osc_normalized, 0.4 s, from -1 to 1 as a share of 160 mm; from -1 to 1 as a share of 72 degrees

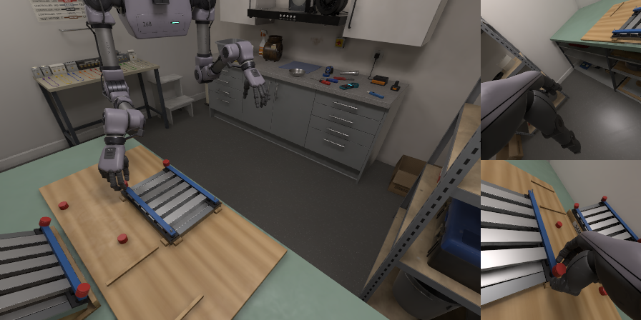R 499 -359 70, -1 -1 -100, 87 -50 0, 32, tips 15 24 124, 23 70 125, 5 70 126, -11 40 65, -27 37 59. L 410 260 214, 0 0 -100, -100 0 0, 96, tips 15 12 123, 26 -105 124, 5 -106 125, -16 -106 122, -40 -102 103. Base. Camera 1237 -365 634, -66 45 -60, 55 83 2

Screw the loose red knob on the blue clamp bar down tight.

[-0.005, -0.004, -0.005, -0.002, 0.008, 0.669, 0.35, 0.000, 0.000, 0.000, 0.000, 0.000, 0.000, 0.000, 0.000, 0.000, 0.000, 0.000, 0.000, 0.002, -0.001, 0.009, 0.000, 0.000, 0.000, 0.000, 0.000, 0.000, -1.00, 0.000, 0.000, 0.000, 0.000, 0.000, 0.000, 0.000, 0.000, 0.000, 0.000, 0.000, 0.000, 0.000, 0.000, 0.000, 0.000, 0.000, 0.000]
